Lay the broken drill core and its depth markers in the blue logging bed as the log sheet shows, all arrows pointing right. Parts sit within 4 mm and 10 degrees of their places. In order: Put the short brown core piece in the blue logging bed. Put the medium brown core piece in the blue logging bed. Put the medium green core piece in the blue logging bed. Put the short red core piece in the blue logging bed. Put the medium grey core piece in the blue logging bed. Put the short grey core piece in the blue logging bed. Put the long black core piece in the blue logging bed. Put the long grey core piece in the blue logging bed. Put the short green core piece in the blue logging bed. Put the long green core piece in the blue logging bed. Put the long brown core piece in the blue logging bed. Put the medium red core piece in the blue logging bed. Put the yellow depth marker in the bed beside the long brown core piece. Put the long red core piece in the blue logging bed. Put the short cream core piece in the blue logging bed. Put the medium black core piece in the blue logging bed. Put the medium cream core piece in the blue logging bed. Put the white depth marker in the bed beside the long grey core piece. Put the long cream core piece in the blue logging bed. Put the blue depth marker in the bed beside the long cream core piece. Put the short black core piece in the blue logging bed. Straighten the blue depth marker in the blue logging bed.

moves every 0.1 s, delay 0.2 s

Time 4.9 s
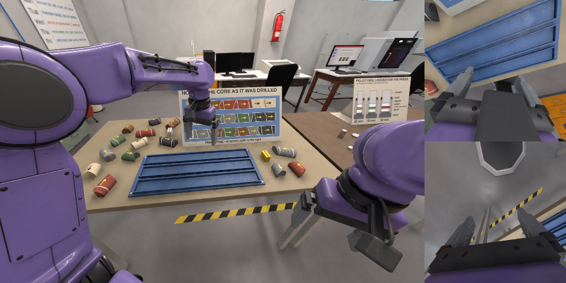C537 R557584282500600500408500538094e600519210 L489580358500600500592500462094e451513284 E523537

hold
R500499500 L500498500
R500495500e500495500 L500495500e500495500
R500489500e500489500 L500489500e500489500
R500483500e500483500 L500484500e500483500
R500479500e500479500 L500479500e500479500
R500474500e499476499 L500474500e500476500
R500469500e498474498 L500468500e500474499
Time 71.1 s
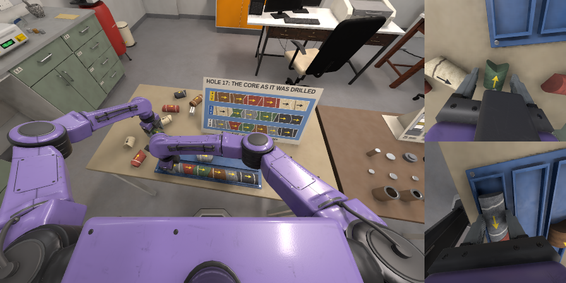C559 R452669313499600500513500599046e534597300 L420671364500600501459501409072e394578293 E500559

Re496488502
hold
hold
hold
R500499500 L500499500
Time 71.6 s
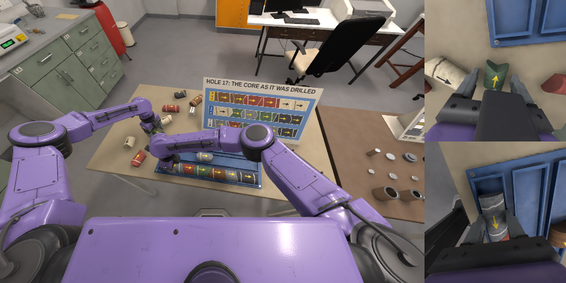C559 R453669313499600500514500599046e532589302 L420671364500600501459501409072e394578293 E500559

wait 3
R500500500500500500514 L500500500500500500462
R500500500500500500512
hold
hold
R500499500 L501499500
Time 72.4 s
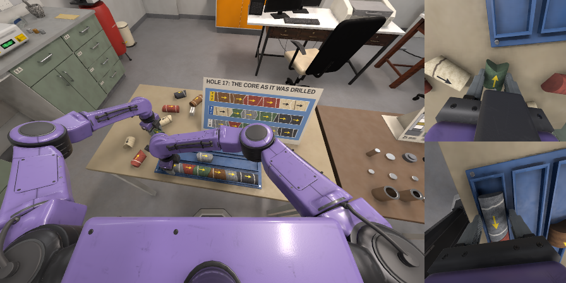C559 R452669313499600500514500599060e532589302 L420671364500600501459501409045e394578293 E500559

R500493500 L501492499
R501486500 L501483499
R501477500 L500471500
R501472498 L500464500
R501472499 L500465500
R500477499e503490503 L500472499
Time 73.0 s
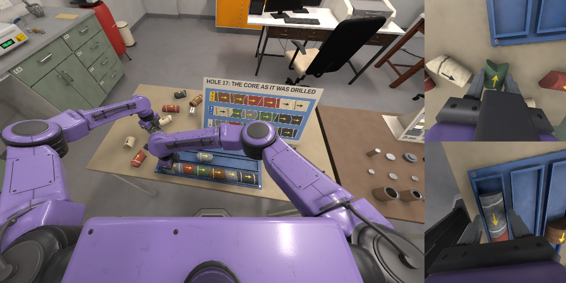C559 R453665313499600500513500599058e533587303 L420666363500600501459501409045e393575292 E500559

R500487500 L501484500
R500494500 L500493500
hold
hold
hold
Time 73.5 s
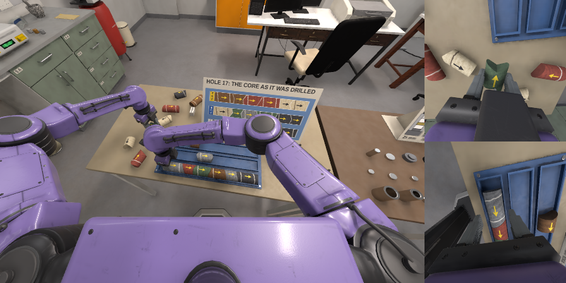C559 R452657313499600500514500599058e534582305 L420656364500600501459501409045e391570291 E500559

hold
B507500507
B520500520
L499499501 B536501538
R499502504 B549502552
R498502504 L497503504 B558503561
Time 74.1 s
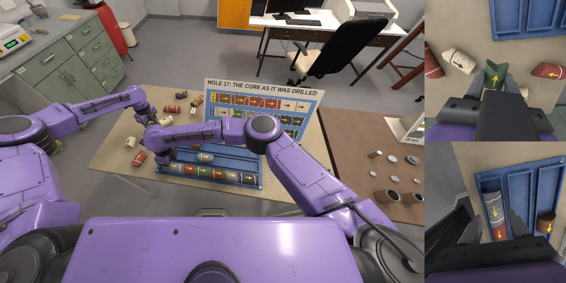C559 R452656313499600501514499599058e534582306 L420655364500600501459501409045e390570293 E500559

B563504564
B562504564
R499499498 L499498498 B556503557
B545502545
L501497498 B531501531
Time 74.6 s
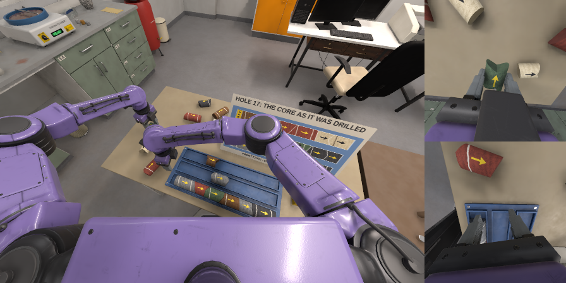C559 R452656312499600500514500599058e534582304 L419656363500600500459500409045e391570290 E500559

R502499497 B515501515
L504496497
R503498496
hold
hold
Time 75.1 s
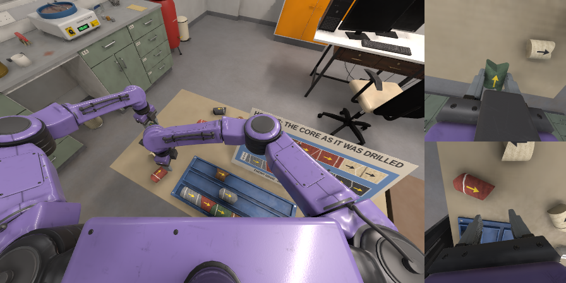C559 R453657312500600500514500599058e535582303 L420657363500600500459500409045e392570289 E500559

hold
hold
L500499499
hold
hold
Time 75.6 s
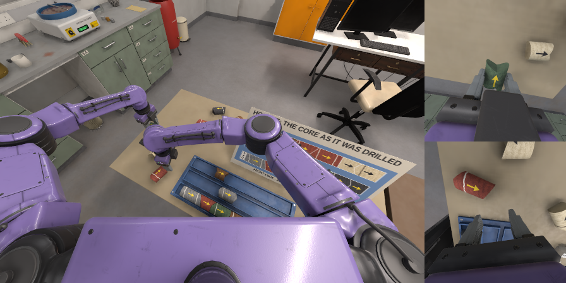C559 R453657312499600500514500599058e535582304 L420656363500600500459500409045e391570290 E500559

hold
hold
R506493503500506500500 L504498496
R514485507500513500500 L510496490
R529470515500526500500 L520493481
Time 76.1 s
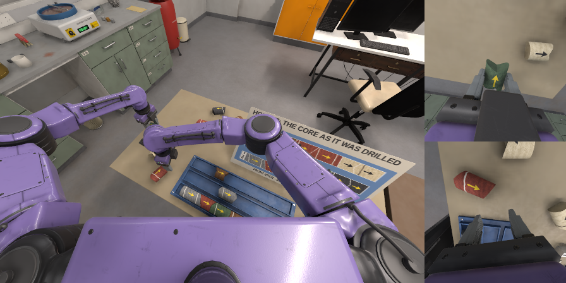C559 R453657312499600500514500599058e534582304 L420656364500600500459500409045e391570291 E500559

R542458521500538500500e541465513 L529492473
R552448526500547500500e551456512 L535492468
R556445528500550500500e552454507 L537492465499501500500
R556444528499551500500e551451500 L537493464
R556444529499552499500e546454495 L537493464
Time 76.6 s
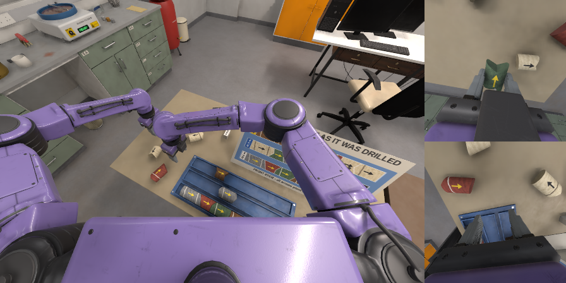C559 R465643320499600501553500585058e548571309 L429654355500600501459501409045e389567288 E500559

R556444528499552499500 L537495464
R557444529499552499500 L537495465
R559447530499552500500 L537496464500501500500e505495504
R561451531499552500500 L538497464
R564457533499552499500e535472479 L538498464
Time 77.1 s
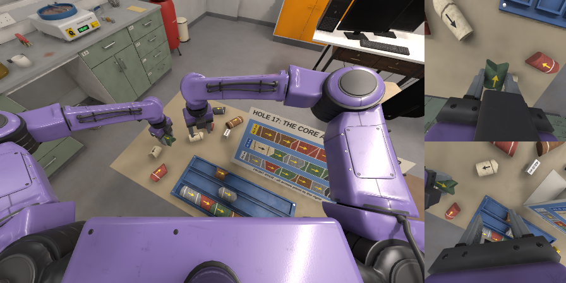C559 R490618333500600501598500522058e569550307 L445651340500600501459500409045e389563288 E500559

R567462534499551499500e532478479 L537499465
R570470536499551499500e529484480 L537499465499501499500
R572476537500552500500e525487482 L537500465
R573484538500552499500e521492485 L537500465
R574488538500552499500 L537501464
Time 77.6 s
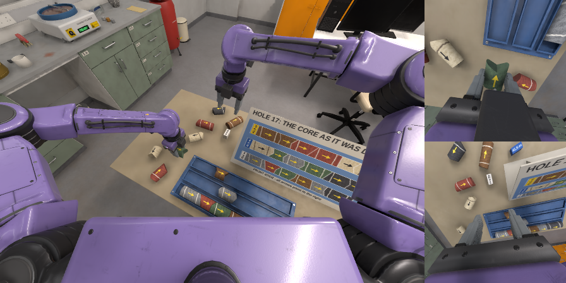C559 R518600348500600500584500446058e585538298 L462651324500600501458501409045e393561292 E500559

R575492539500551499500 L537502464
R575494539500551500500 L537503465500501500500e533498518
R575495539500551500500 L537504465e534500518
R574499538500552500500 L537504465e537502517
R570511536500552499500 L537505465e540503516
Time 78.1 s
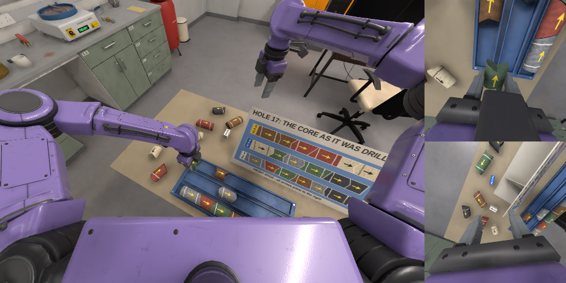C559 R550594365500600500519500402058e593535293 L479652309500600500457500410045e405559299 E500559

R562528532500549499500 L536505465
R543551523500535499500 L533506468
R524569513501520499500e504531512 L528505473499501499500
R509581505e508533509 L520504481
R502584501501502499500 L512502487
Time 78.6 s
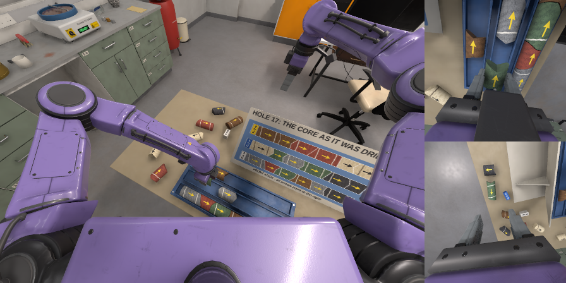C559 R577600380499600499451499413058e591543298 L494655295500600501457500410045e423560306 E500559

R499584500 L506500493500500500500
R499583500 L502500497
R499576500
R499565500
R499547500
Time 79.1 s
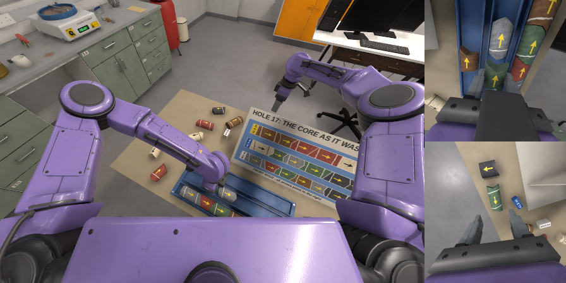C559 R582638382500600499441499419058e592558303 L502656288500600500456500410045e430561308 E500559

R499531500
R498516500
R499507499
hold
hold
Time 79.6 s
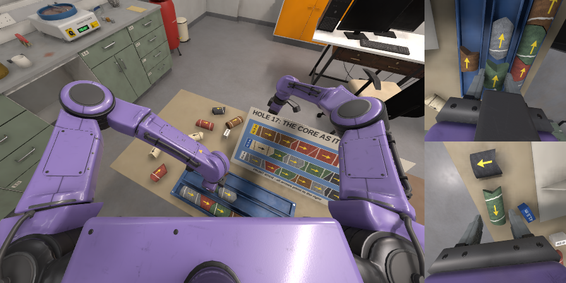C559 R581658382500600499441500419058e589569306 L502656288500600500456500410045e430561308 E500559

L500499500
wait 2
R500509500500501500514 L500510500
R501519499 L500520500
R501528499 L501527499e507519503
R501528500 L503525499e509520502
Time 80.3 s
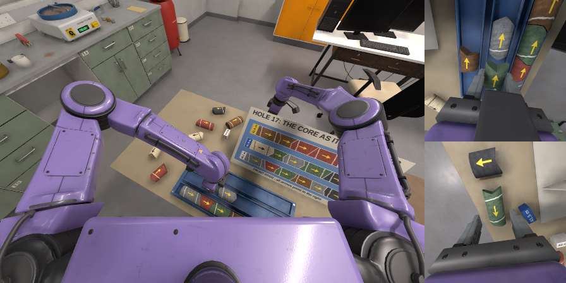C559 R582660382500600500441500419072e589569306 L502658288500600500456500410045e430561308 E500559

R500523500 L502522498e507518502
R500516500 L501518499e506512501
R499509500 L500511499e503508501
L500506499e501506500
R500501500 L500501500
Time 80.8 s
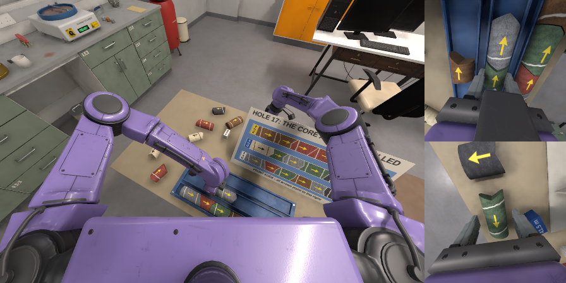C559 R582670382500600500441500419072e585577307 L502668288500600500456500410045e433569309 E500559

hold
L500500500500500500500
hold
hold
R500500500500500500462 L500501500500500500515
L500501500500500500513
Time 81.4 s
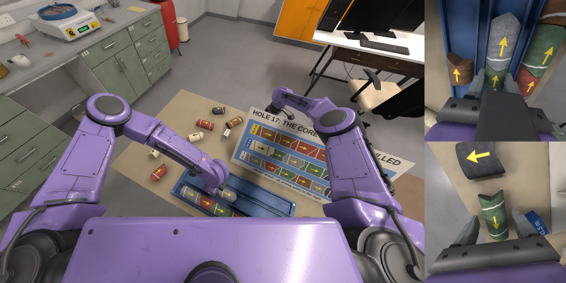C559 R582671382500600500441500419072e585578307 L502669288500600500456500410045e434570309 E500559

hold
hold
R500499500 L500498500
R500491500 L500492500
R500479500 L500484500
R500456500e516470495 L500476500
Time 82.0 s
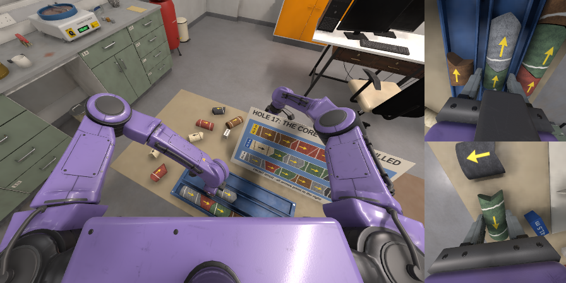C559 R582671382500600500441500419046e585578307 L502669288500600500456500410058e434570309 E500559

R499436499 L498471499
R499421499 L495473502500497500500
R499417499 L489477508500494500500e482485496
R500417500 L478485518500488500500e470489494
R499417501 L468489527500484500500e460491491
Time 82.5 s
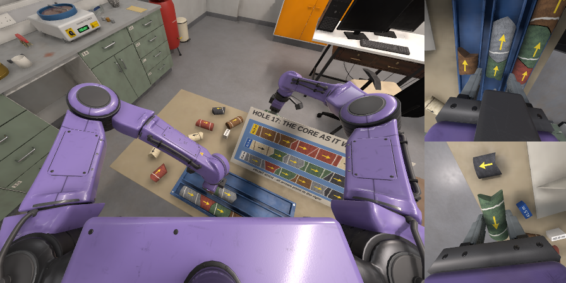C559 R581648382500600500441500419046e591565305 L501658288500600500458500409058e431563308 E500559

R499416500 L460493534500480500500e455491487
R498417499500498500500 L457494536500478500500e453492484
R495421495500488500500 L456495535500478501500e458494483
R488428489500475500500 L457495535500478501500e461495482
R476443479500460500500 L457496536500478501500e464497481
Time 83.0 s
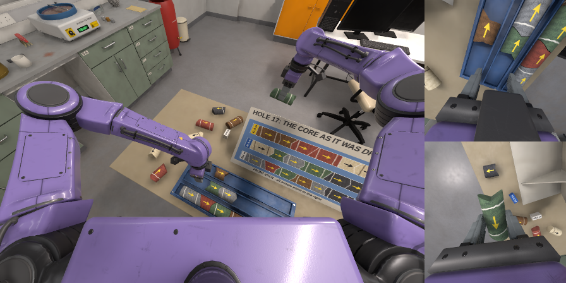C559 R582612382500600500442500419046e593548299 L486654301501600500484500401058e415558303 E500559

R465460469499450500500 L457497536500478500500e466499480
R456477461499444500500 L457498536500478500500e469500480
R452488458499443500500 L457498536500478500500e475501482
R450495456500442500500 L457499536500478501500e477502483
R450498456500442500500 L457499537501478501500
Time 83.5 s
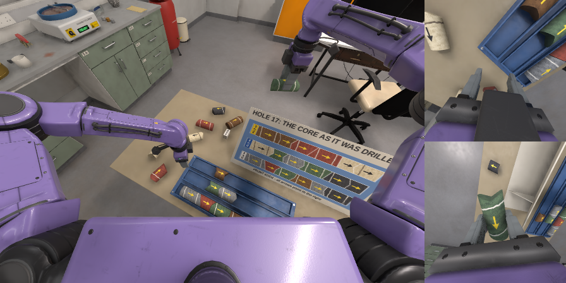C559 R569593370500600500505500400046e597537292 L467653317501600500518500402058e398557294 E500559

R450498456500442500500 L457500537501478501500
R450499456499442500500e506505498 L457500537501477500500
R450498455499442500500e503506502 L457501536500477500500
R450499455499442500500e500507505 L457502536500478500500
R450499456499442500500e495504507 L458503536500478501500
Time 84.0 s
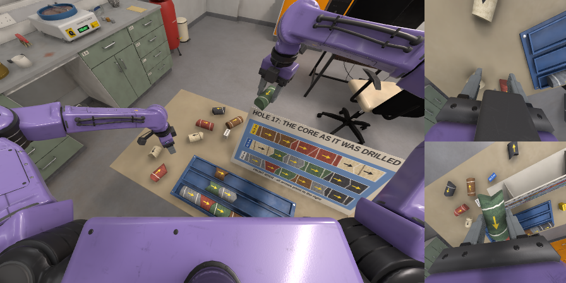C559 R547592351500600501581500441046e602536287 L447652333500600500550500414058e389558288 E500559

R450500456499442500500e491505511 L458504536500478501500
R450499456499442500500 L458504536500478500500
R450499455499442500500 L457504536501478500500
R449499455499442501500 L457505536501478500500e504510506
R449499455499442501500 L457505536501478501500e506512508
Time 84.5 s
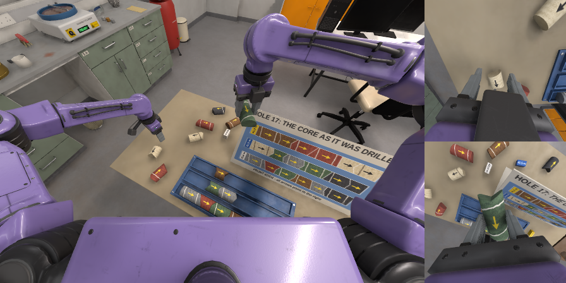C559 R526592331501600500597499525046e600539291 L428654350500600499577499436058e388561286 E500559

R449499456499442501500 L457506536500478501500
R450499456500442500500e465510522 L458506536501478501500
R450499456500442500500e460512522 L462507533501480500500
R451499456500443500500 L468506528501483500500
R455499459499449500500 L477504520501488500500
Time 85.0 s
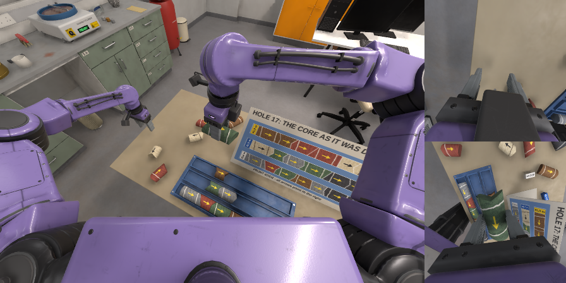C559 R504592311501600500541499591046e588541299 L409657365500600499594500466058e391566291 E500559

R462499465499456501500 L486502513501493500500
R472499474499468501500 L494501506501497501500
R482498483499478501500
hold
R497499496 L501499500500500500500
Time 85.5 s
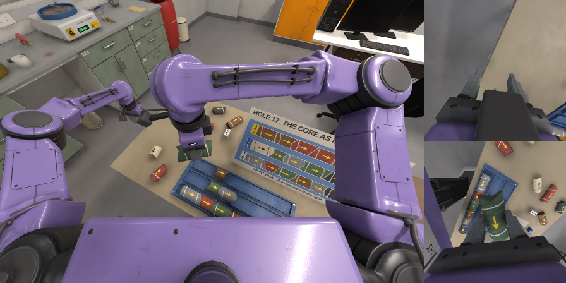C559 R487592296500600500474500597046e571546305 L401658373500600500598500480058e397571295 E500559

R500499499500499500500
R500499499
L500500499
B500500499
B499500494
B498500484
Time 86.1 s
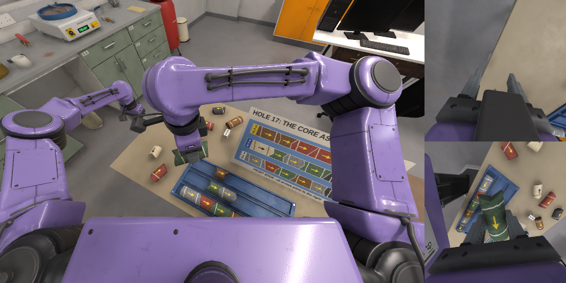C559 R486592295500600500468500595046e568546306 L400658373500600500598500480058e397571295 E500559

B497500471
L502498500 B495500459
L503499501 B493500448
B492500439
R502498499 L502499500 B491501431
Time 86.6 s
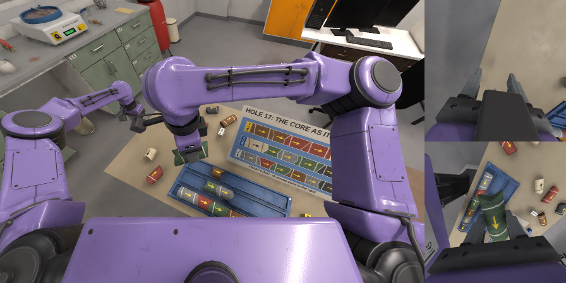C559 R486592295500600500468500595046e569546306 L401658372500600500598500480058e397571295 E500559

B491501424
B490501420
L501499500 B490501418
B490501417
B490501418
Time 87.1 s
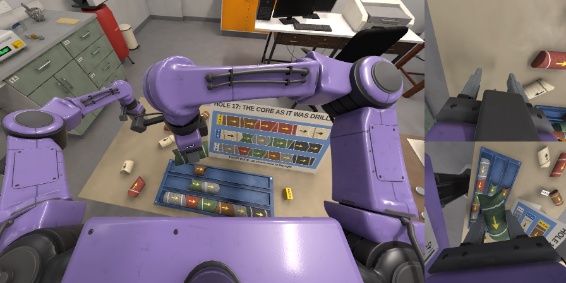C559 R486592295500600500468500595046e568546306 L401658373500600500598500480058e397571295 E500559

B491501421
B491501426
B492501433
L499500499 B493501441
B495501451
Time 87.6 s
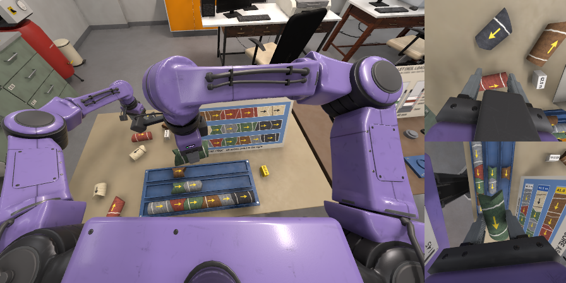C559 R486592295500600500468500595046e568546306 L401658373500600500598500480058e397571296 E500559

B496501462
B498501474
R498499500 L498500499 B499501487
L497501499
hold
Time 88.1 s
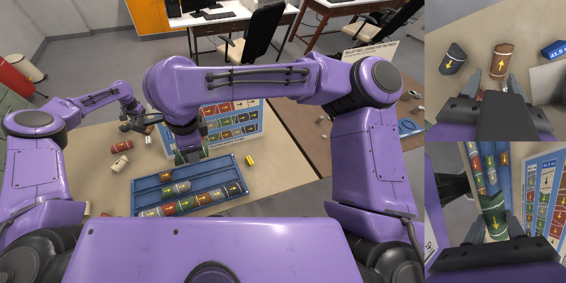C559 R486592295500600500468500595046e568546306 L401658373500600500598500480058e396571296 E500559

R499499499
hold
hold
R501505500 L501499500 B500500500
R501515499 L501499500
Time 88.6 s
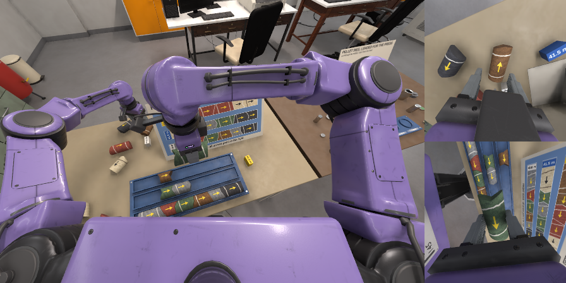C559 R485592295500600500468500595046e568546306 L400658373500600500598500480058e397571295 E500559

R501534499 L502499501
R501550500 L503499501
R502562500e502543511 L504499502500501500500
R503566500 L504499502
R503568499500501501500 L504500502
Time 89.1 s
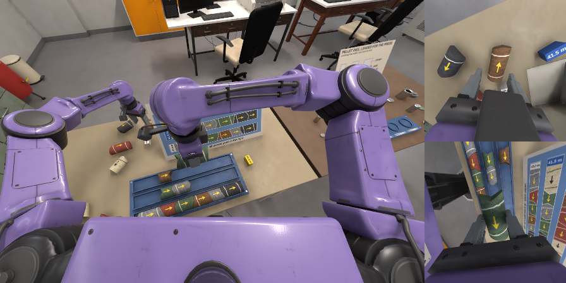C559 R486600295500600500468500595046e568552308 L401658373500600500598500480058e397571296 E500559

R502568499 L504500501
R502568499e502547500 L503500501
R502566499e500548498 L503500501
R502560499e500544496 L502500501500501500500
R502551499 L502500500
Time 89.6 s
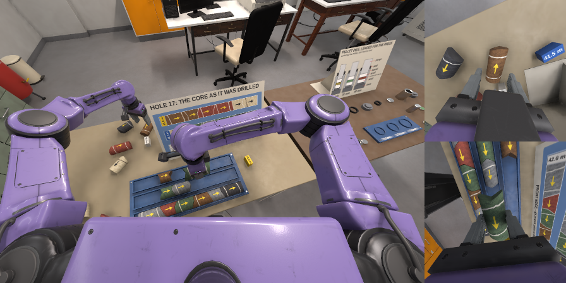C559 R486634295500600500469500595046e569573311 L402658374500600500598500479058e398571296 E500559

R502536499
R501523499
R501511500
hold
hold
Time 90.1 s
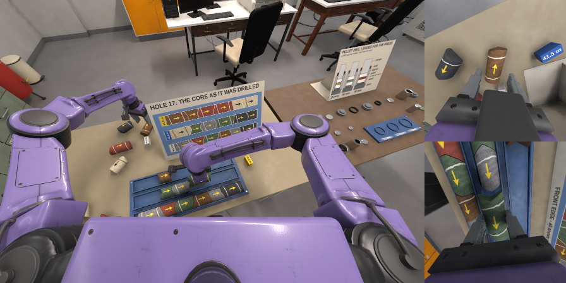C559 R487655294500600500469500595046e569587309 L403659374500600500598500478058e398571297 E500559

hold
hold
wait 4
R499509500 L500510500500500500514
R499519500501501500500e497514497 L499520500
R498527499e495518496 L499529500
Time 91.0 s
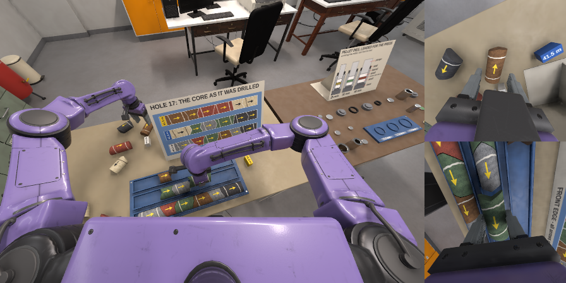C559 R487656294500600500469500595046e569588309 L403659374500600500598500478058e398571297 E500559

R497525499e495519495 L499528500
R497521499500500500500 L499523500
R498517499 L500517500
R500511499 L500509499
R500505499 L500504499
